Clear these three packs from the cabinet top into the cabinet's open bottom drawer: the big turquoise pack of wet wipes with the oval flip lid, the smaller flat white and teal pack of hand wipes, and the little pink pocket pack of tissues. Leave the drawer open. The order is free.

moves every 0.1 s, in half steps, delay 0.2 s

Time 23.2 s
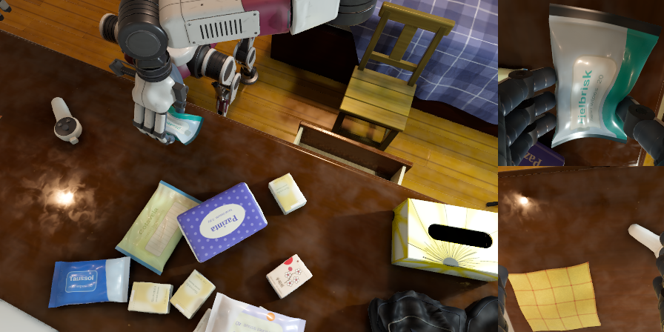C567 R364622392496600505590506458126t500425645i523574647m500574647r477574647e304572437 L463654341495599489546512588051t500539645i523471646m500470647r477471647e540595367

L601480466495488496500t500498500
L603484476497490492500i500501500
L606488487499490491500
L606490498501490487500
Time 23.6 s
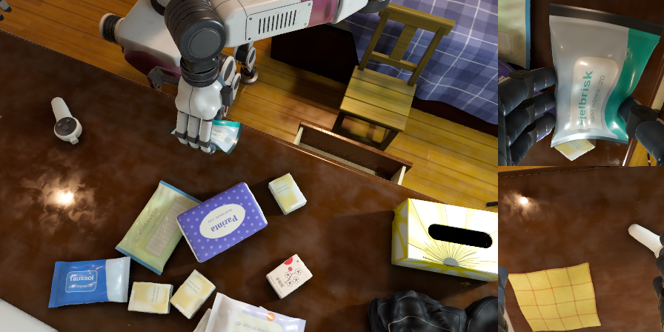C567 R364622392496600505590506458126t500425645i523574647m500574647r477574647e304572437 L484649333497599485539515591054t500541645i523471647m500470647r477470647e552602381

L606494508501490484500
Re499500498 L603500521505490482500e524516554
L602506531506490481500e521510558
L598512539507492478500e520508559
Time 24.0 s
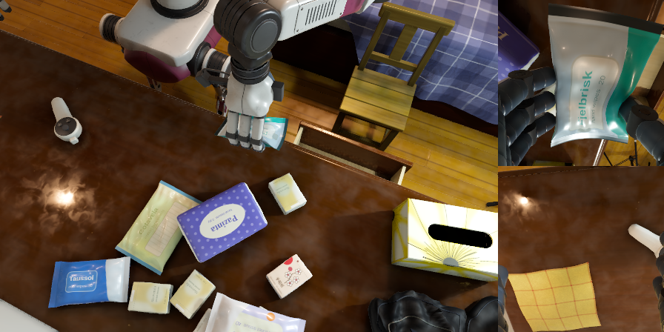C567 R364622392496600505590506458126t500425645i523574647m500574647r477574647e304572437 L507648334506599486534511594054t500542645i523471647m500470647r477470647e559608393

L593520545508494477500e517514556
L586530552510494476500e517504562
L579538557511494478500e516484565
L571550560511496478500e513472564
